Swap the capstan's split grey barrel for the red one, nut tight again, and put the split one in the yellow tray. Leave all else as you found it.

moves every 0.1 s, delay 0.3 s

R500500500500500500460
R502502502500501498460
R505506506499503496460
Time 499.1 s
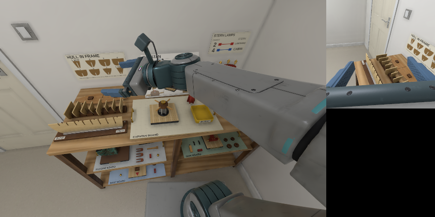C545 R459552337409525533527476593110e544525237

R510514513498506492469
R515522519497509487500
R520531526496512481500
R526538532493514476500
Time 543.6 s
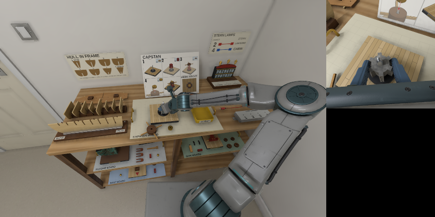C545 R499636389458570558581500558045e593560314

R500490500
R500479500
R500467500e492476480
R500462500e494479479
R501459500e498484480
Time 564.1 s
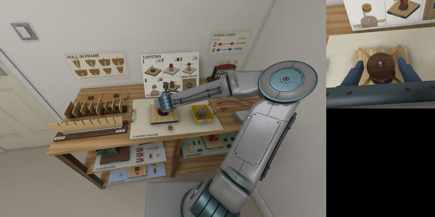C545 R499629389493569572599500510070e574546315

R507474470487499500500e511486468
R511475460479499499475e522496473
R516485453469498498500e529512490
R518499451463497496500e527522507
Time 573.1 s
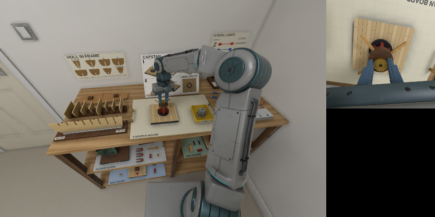C545 R499625387500600499401500487027e543538317

R500500500500563499500
R500500500500563499500
R500500500501563499500e489497495
R500500500501563499500
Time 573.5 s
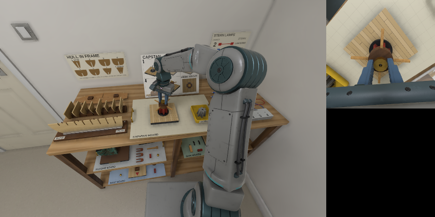C545 R499625387500600499427500568027e537536314

R500500500500563499500
R499500500500560500500
R499500500501546500500
R500500500500531500515
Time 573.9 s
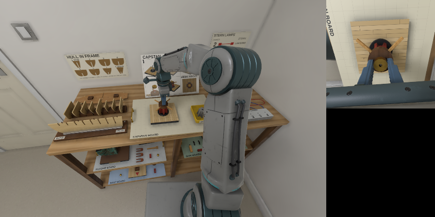C545 R499625387500600500508500600027e532534312

R500500500500515500510
hold
hold
R500500500500500500500
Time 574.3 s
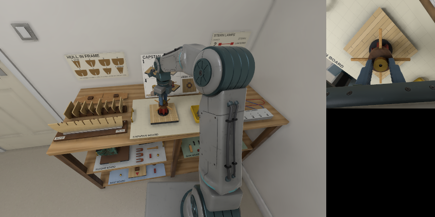C545 R499624387500600499562501578042e529534311

hold
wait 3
R500499500500476500500
R500499500500451500500
R501499500500438500500e514501504
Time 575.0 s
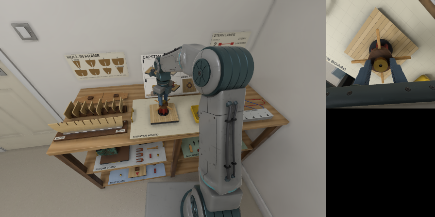C545 R499625387500600499563500578037e529534311

R500500500500437501500
R500500500500437501500
R500500500500437501500
R500500500500438500500
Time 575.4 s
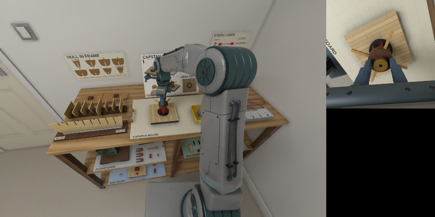C545 R499624387501600500502500600037e534535312

R501500500500438500500e515505507
R500500500500437500500
R501500500499437500500
R500500500499437500500
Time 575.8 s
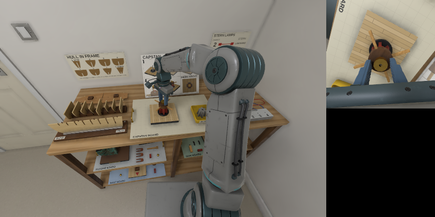C545 R499625387500600500424500565037e538536314

R500500500500437500500e517507508
R500500500500438501500
R500500500500438500500
R500500500500437500500e518511510
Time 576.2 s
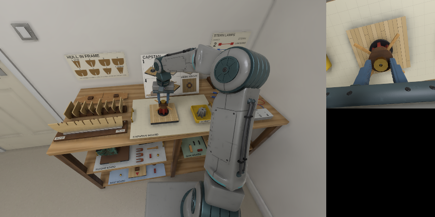C545 R499624387500600500402500481037e545538317

R500500499500437500500
R501500500499438500500
R499500500500438500500
R499500500500437500500e520516513
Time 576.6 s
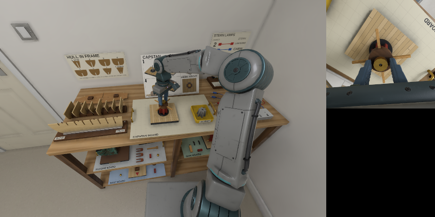C545 R499624387500600500453500412037e553542321

R501500500500437500500
R501501500500437500500
R500501500500438500500
R500500500499438500500e516522514
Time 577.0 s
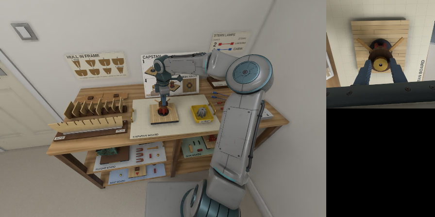C545 R499625387500600500539500408037e560549326

R500500500499440500500
R500500500500453500500
R500499500500469500486
R500500500500485500500
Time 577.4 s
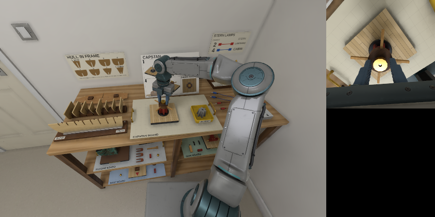C545 R500625387500600500596500471037e566557331

hold
hold
R500501500500504500500
R500501500500525500500e496494496
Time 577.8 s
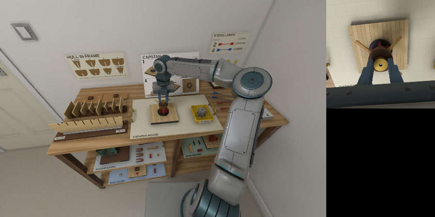C545 R500625387500600500599500510028e568559332

R500501500500548500500
R500501500500561500500
R500501500500563500500e485480488
R500501500500563499500
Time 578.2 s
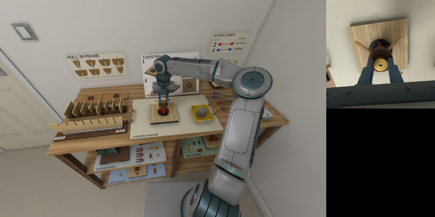C545 R499624387500600500599500488028e566556331

R500501500500563499500
R500501500500563499500e483483488
R500501500500562500500
R500501500500562500500
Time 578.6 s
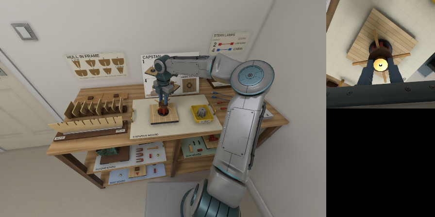C545 R499625387500600500553500415028e559548325

R500501500500563499500
R500501500500563499500e482489490
R500501500500563499500
R500501500500563500500
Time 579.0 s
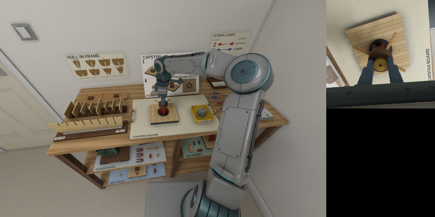C545 R499625387500600500468500405027e552542321

R500501500500563500500
R500501500500562499500e485494493
R500501500500562499500
R500501500500563500500
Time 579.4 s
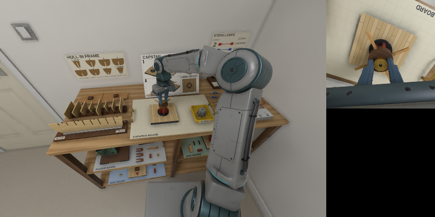C545 R499625387500600500406500466027e544538317

R500501500500563500500
R500501500500563499500e488496495
R500501500500562499500
R500501500500562499500
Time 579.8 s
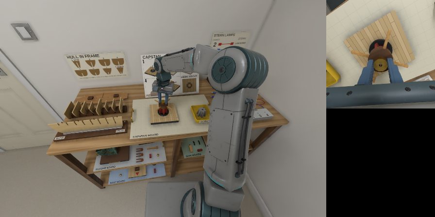C545 R499624387500600500414500551027e538536314

R500501500500563499500
R500501500500563499500
R500501500500560500500
R500501500500547500500e494499497
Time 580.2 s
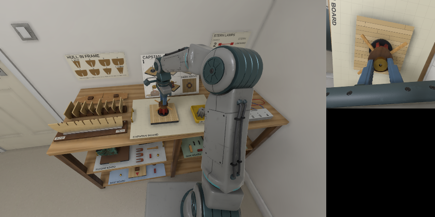C545 R499625387500600500485500599027e533535312

R500501500500531499515
R500501500500515499510
hold
hold
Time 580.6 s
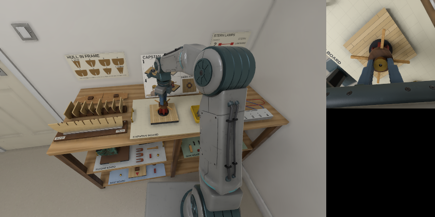C545 R499625387500600500557500582027e529534311

hold
R500499500
hold
hold
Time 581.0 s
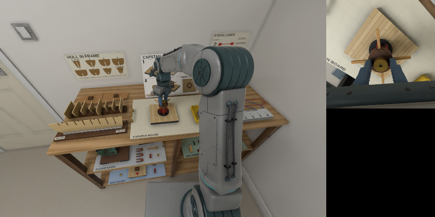C545 R499625387501600500563500577037e529534311

hold
R500500500500476501500
R500500500500451501500
R501501500500438501500
R500500500500437500500e514502505
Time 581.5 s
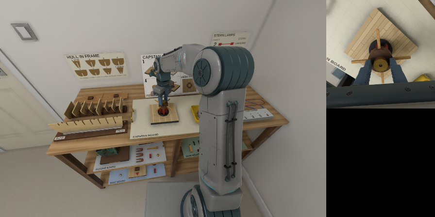C545 R499625387500600500554500584037e530534311

R500500500500437500500
R500500500500437500500
R500501500500437500500
R500500500500437500500
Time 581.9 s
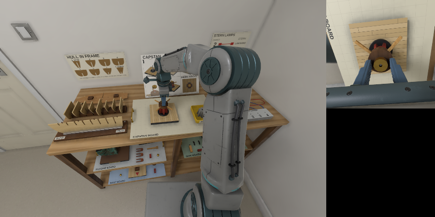C545 R499625387500600500470500595037e535535313

R500500500499438501500e516506507
R500500500499438500500
R500500500500437500500
R499499499500437500500e518507508
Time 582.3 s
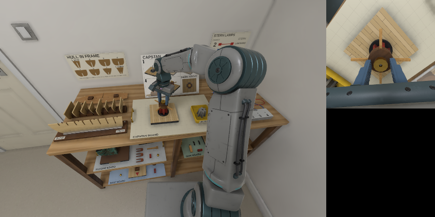C545 R499625387500600500407500536037e540536315

R500500500500437500500
R501500501500438500500
R500500500500438500500
R500500499499437500500e519512511
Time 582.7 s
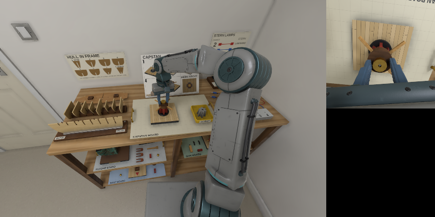C545 R499625387500600500413500450037e547539318

R501501500499437500500
R500500500500438501500
R499500500500438501500e519516511
R500500500500437500500
